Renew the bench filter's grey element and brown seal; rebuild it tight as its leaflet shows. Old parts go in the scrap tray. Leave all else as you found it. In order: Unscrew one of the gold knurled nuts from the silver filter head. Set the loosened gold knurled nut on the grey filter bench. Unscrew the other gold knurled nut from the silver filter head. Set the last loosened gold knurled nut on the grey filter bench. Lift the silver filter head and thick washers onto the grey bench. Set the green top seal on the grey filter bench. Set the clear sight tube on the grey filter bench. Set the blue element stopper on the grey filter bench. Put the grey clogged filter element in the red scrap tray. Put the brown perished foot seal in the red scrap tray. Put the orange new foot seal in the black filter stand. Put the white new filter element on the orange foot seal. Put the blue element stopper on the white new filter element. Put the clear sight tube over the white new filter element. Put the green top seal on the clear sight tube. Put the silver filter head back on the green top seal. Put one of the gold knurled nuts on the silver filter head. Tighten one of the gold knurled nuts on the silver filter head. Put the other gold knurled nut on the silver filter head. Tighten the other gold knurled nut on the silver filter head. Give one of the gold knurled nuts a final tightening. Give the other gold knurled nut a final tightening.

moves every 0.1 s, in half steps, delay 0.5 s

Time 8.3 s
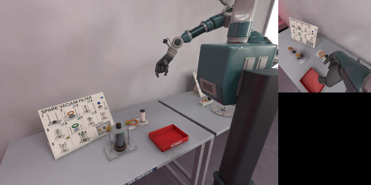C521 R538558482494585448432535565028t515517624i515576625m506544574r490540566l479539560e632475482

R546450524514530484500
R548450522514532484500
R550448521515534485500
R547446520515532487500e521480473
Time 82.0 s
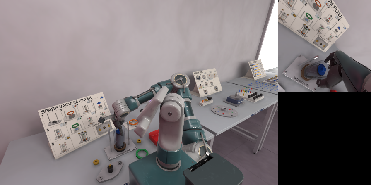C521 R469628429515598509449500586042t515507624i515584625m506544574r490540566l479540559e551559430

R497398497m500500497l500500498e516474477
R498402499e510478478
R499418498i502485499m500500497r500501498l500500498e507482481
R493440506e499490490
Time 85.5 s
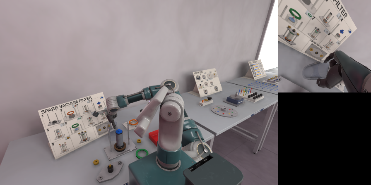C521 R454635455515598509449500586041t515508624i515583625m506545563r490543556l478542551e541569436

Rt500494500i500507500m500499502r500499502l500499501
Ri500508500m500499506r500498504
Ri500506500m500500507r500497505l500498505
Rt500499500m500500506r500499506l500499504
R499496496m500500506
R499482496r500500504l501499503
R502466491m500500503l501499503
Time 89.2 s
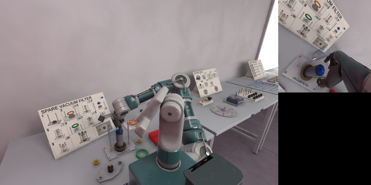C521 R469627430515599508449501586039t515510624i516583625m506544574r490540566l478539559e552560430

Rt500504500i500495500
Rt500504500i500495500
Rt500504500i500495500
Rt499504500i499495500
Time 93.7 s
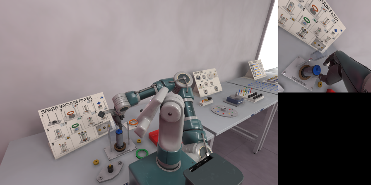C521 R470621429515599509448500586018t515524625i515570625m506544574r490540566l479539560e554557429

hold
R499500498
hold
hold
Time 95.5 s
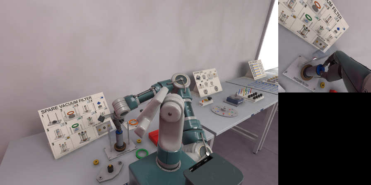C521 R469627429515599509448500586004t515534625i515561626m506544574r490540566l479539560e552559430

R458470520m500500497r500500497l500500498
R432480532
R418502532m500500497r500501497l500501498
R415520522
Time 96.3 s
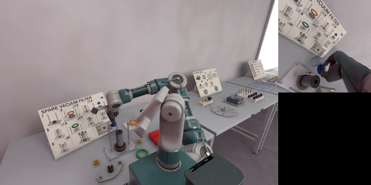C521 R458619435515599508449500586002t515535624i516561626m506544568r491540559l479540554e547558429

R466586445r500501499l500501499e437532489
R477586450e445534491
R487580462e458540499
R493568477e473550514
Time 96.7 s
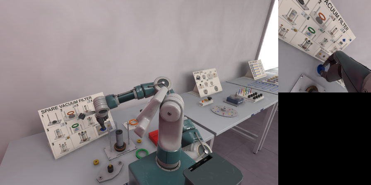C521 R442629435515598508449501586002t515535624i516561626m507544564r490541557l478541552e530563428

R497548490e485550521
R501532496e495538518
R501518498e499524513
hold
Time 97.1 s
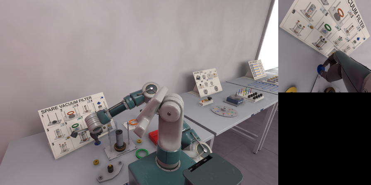C521 R436647424516598509449500586002t515535624i516561626m507545563r490542556l478542551e516570425

hold
R499500498500500500500
hold
hold
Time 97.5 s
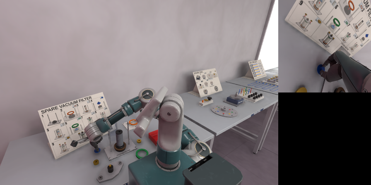C521 R435657423515598509449500586002t515535624i516561626m507545563r490542556l478542551e512579428

hold
hold
hold
hold
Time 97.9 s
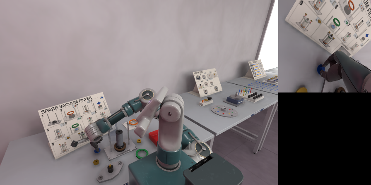C521 R435657423515598509449500586002t515535624i516561626m507545563r490542556l478542551e512580428

hold
Rt502510497r500501500
Rt501505499i501495499
Rt499500500i500501500r500499500
Rt500499500r500499500
R499500498t500498500i500502500
Rt500498500i499502500
Rt500497500i500503500
Rt500490500i499510500m500500502r500498502l500499501
Rt500485500i500514500m500499507r500499506l501498505
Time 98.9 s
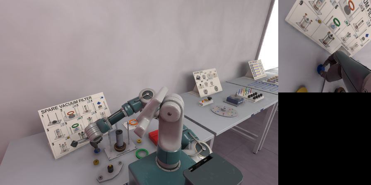C521 R435657423515598509449500586004t515535625i516561626m507545563r490543556l478542551e512580428

Rt500482500i500517500m500499506r500499505l500498504
Rt500485500m500500506r500500504l501498504
Rm500500505r500500502l500499504
Rm500499505r500500502l501500504
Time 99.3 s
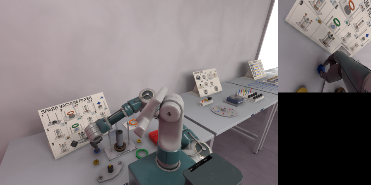C521 R435657423515598509449500586008t515531625i516565626m507545563r490542556l478542551e512580428

Rr500500502
Rr500500502
R501490498r500500502l500500501
R501476498r500500502
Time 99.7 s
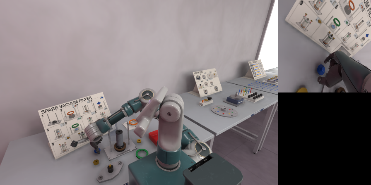C521 R435657423515598509449500586036t515513625i515582626m507544570r490540562l478539556e512580428

R505456496
R508436491
R516420485500498500500
R526410482499496498500e538452493
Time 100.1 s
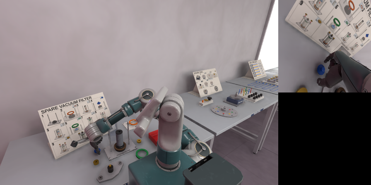C521 R435657423515598509449500586038t515510625i516583626m507543574r490540564l479539559e512580428

R541410484499490498500e554450499
R553414489500484500500e571458509
R567426502500480500500e587470521
R579440513500476500500e602482529
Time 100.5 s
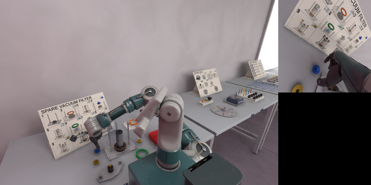C521 R436646422515598509448500586038t515510625i516583626m507543574r490540566l479539560e515576428

R584462526500478500500e609498533
R585482536499480498500e609512531
R571502536499486498500
R552518529
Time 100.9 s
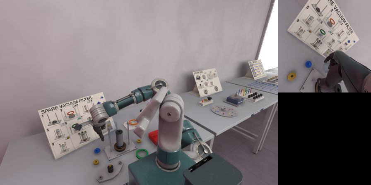C521 R445628419514598511441500581038t515510625i516583626m507543574r490540566l479539560e526566428

R530532516
R512538507
R502534499
R499526496
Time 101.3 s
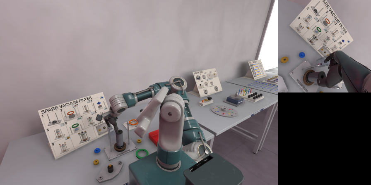C521 R463621426512598513429500571038t515510625i516583626m507543574r490540566l479539560e549565434

R499516496500500500500
hold
R501502498
hold
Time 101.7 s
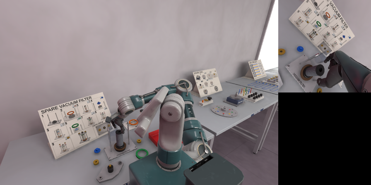C521 R469628429513598513428500570038t515510625i516583626m507543574r490540566l479539560e557569438

hold
Rt500499500
Rt500504500i499496500
hold
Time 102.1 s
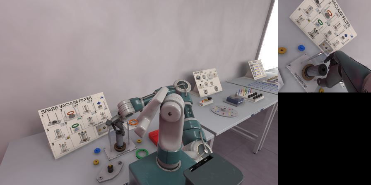C521 R469631429513598512428500570038t515510625i516583626m507543574r490540566l479539560e557571439

Ri500496500
Rt500503500i500495500
Rt500504500i500495500
Ri500494500
Rt500504500i500494500
Rt500505500i500494500
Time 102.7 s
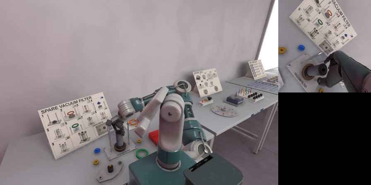C521 R469631429513598512428500570034t515513625i515580626m507543574r490540566l479539560e557571439

Ri500493500
Rt500501499i500497499
Rt500506499i501492498m500500499r500500499l500500499
Rt501513498i502488497m500500497r500500497l501500497
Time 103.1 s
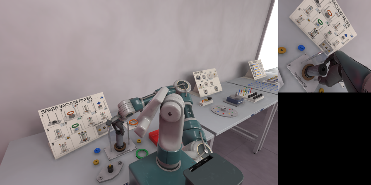C521 R469631429513598512428500570027t515516625i515574626m507543574r490540566l479539560e557571439

Rt501517497i502486496
Rt501516497m500500497r500500497
R499490498t501516497i502485496m500500497r500500497l501500497
R499478498m500500497
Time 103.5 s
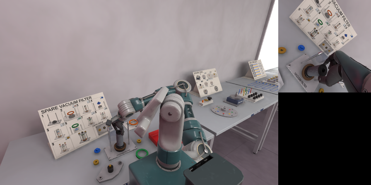C521 R469631429513598512428500570024t515517625i515570626m507543574r490540566l479539560e557571439

R503468495m500500497r500500497e512484490
R510462493m500500497r500500497l500500498
R532460487500496500500
R559464481500494500500m500500497r500501498l500500498
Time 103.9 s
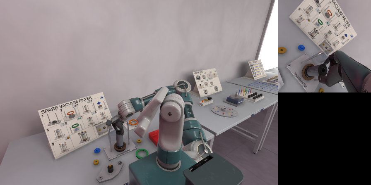C521 R469631429513598512428500570022t515519624i515570625m507543571r490540563l479539557e557571439

R584472480500492500500
R598478485500490500500
R603482497500486500500m500501498r499501499l500501499e621534488
R603484512500486500500e628550482
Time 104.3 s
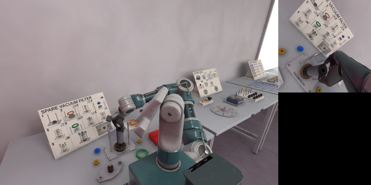C521 R471624429512598513428500569022t515519624i515569625m507543567r491540559l479539554e559568437

R601488525499486498500e626566476
R598494536499486498500m500501499r500501499l500501499e620578470
R594500546500486500500e612586462
R593506548500486500500
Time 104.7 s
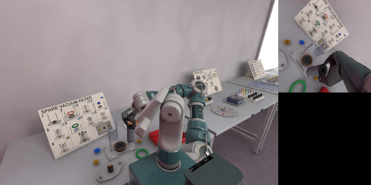C521 R489618426511598513423500564022t515519624i515569625m507543564r491541558l479539552e577570435

R592520544499488498500
R588536539501490498500
R574550527502494499500
R554562514
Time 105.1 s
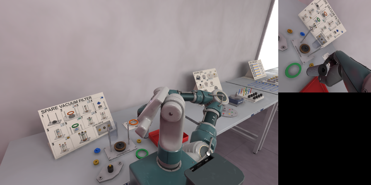C521 R511616432509599514417500556023t515519624i515569625m507545562r490542557l478541551e603583430

R529562506
R511556501
R501544498
R499530496
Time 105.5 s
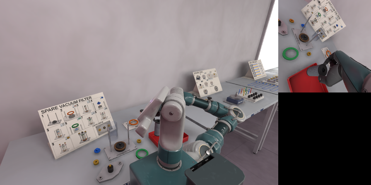C521 R530622442508599515413500549023t515519624i515569625m507545562r490542556l478541551e622602420

R498516499
hold
Rt502515497i501485497r500501499l500501500
R499498496
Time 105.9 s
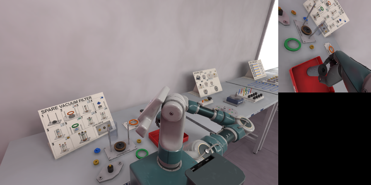C521 R536635443508599515412500548023t515519624i515569625m507545562r490542556l478541551e630613411

hold
hold
hold
R499502498
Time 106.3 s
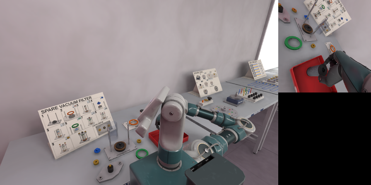C521 R536638443508598515412500548023t515519624i515569625m507545562r490542556l478541551e631614410

R499504498
R499504496
R499498496
R499498498
hold
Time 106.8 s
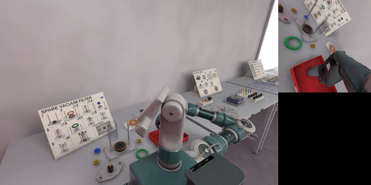C521 R536638443508598515412500548023t516520624i514570626m507545562r490543556l478542551e631614410

hold
hold
hold
Rt500507499i501492498
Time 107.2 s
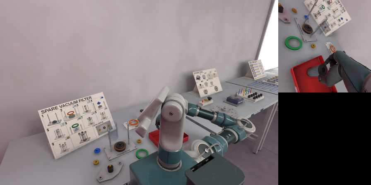C521 R536638443508598515412500548023t516520624i514570626m507545562r490543556l478542551e631614410

Rt501500500i500499500
Rt500499500i500501500
Rt500499500i500502500
Rt500498500i500502500
Rt500497500i500502500
Rt499492500i500510500m500499504r500499504l501498502
Rt499488500i500514500m500498507r500499503l500499503
Rt499484500i501517500m500499509r500498507l501498506
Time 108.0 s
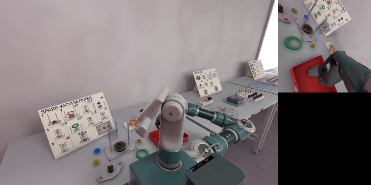C521 R536638443508599515412500548025t516518624i514572626m507545562r490543556l478542551e631614410

Rt500483500i501517500m500499507r500499504l500499504
Rt500488500m499500505
Rt500495499r500500502l500500502
hold
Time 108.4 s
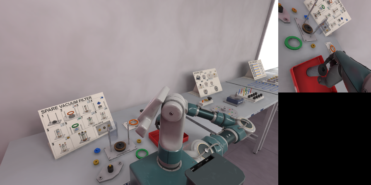C521 R536638443508599515412500548033t516513624i514578626m507544564r490542557l478541552e631614410

Rt500501500r500500502
R499490496r500500502l500500501
R499474496m500500501
R486458496r500500502
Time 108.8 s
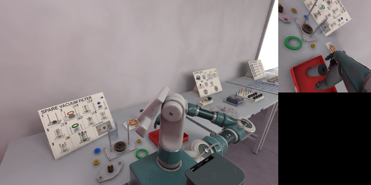C521 R536638443508599515412500548061t515495625i515598626m506543573r490541562l478540557e631614410

R465450493l501500501
R439450490
R416456489499504498500
R399464489500506500500l500499500
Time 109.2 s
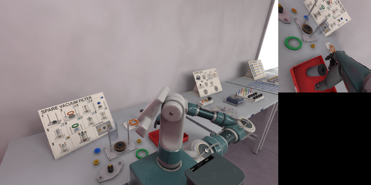C521 R536637443508599515412500548060t515495624i515598626m506543574r490541565l478540558e631614410

R393474489500508500500e408424564
R392482487500510500500e399424554
R390488488500514500500e393432547
R390494488501514502500e386444539
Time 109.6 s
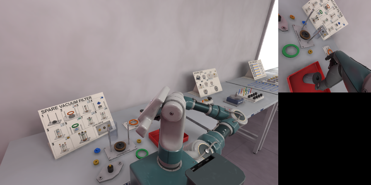C521 R527627442508598515413500549060t515495624i515598626m506543574r490541566l479540559e624606418

R390498486501514502500e384452529
R395502482502514499500e383458521
R401506474502512499500e387464512
R418516467501510502500
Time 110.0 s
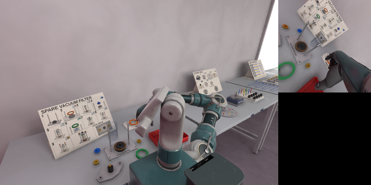C521 R504621441510598514416501555060t515496624i515598626m506543574r490541566l479539559e604589433

R440530465501508502500
R466552468501508502500
R482576472500508500500
R491594477e465528514
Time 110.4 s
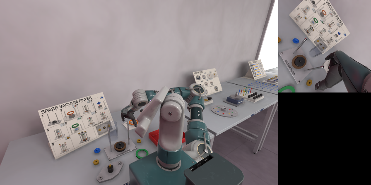C521 R482622438512598513423501563060t515496624i515598626m506543574r490541566l479539559e578577439

R498600484500502500500e473536516
R499590490e480540516
R500572494e483538513
R501552496e490528509
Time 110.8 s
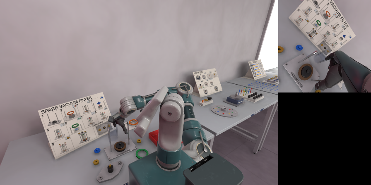C521 R470630432512598513427500568060t515496624i515598626m506543574r490541566l479539559e560575441

R499534496
R499518498
R499508498
hold
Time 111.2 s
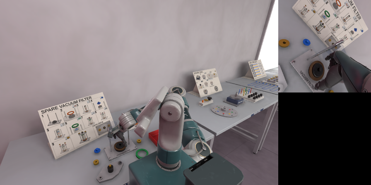C521 R469650429512598512428501570060t515496624i515598626m506543574r490541566l479539559e554582444

hold
hold
hold
Rt500505500i500497500
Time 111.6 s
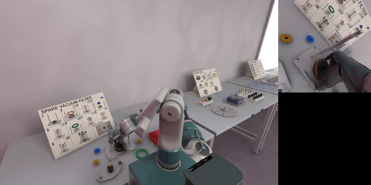C521 R469656429512598512428500569060t515496624i515598626m506543574r490541566l479539559e552586445

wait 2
Rt500504500i500498500
Rt500504500i500497500
Rt500504500
Rt500504500i500498500
Rt500504500i500498500
Rt500501500i500501500
Rt500505500i500496500m500500499r500500499
Rt500509500i500491501m501500497r500500497l501500498
Rt500511500i500488501
R499496498t500512500i500488500m500500497r500500497l501501497
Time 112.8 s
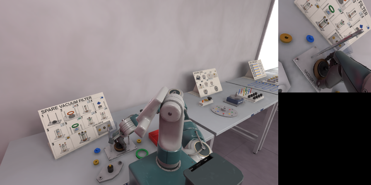C521 R469657429512598512428500569048t515505624i515592626m506543574r490541566l479539559e552586445

R499490498m500500497r500500497
R499478498i501489500m500500497l501500497
R499466498t501512500m500500497r500500497l500500498
R502456493
R506450486m500500497r500500497l500500498
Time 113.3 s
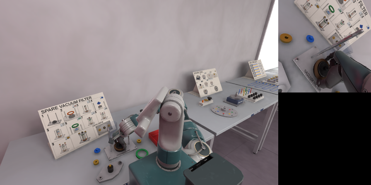C521 R469657429512598512428500569046t515506624i515591626m506543572r490541564l479539558e552586445

R520442476500498500500e523464487
R535434463500494500500m500500497r499501497l500501498
R555430459502492499500
R569432464502490499500
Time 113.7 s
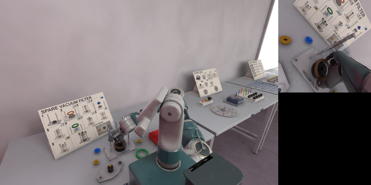C521 R469653429512599512428500569046t515506624i515591626m506543569r491540561l479539555e553585445

R580438481500488500500m500501498r500501499l500501499
R587448504498486499500
R589460528499484498500
R587470548500484500500m500501499r500501499l500501499e637554471
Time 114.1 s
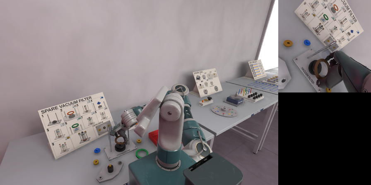C521 R474640425512599512427500568046t515506624i515591626m506543566r490541558l479539553e558577442

R583482557500484500500e631564463
R581488564500484500500
R578496569501482498500
R577500572501482498500
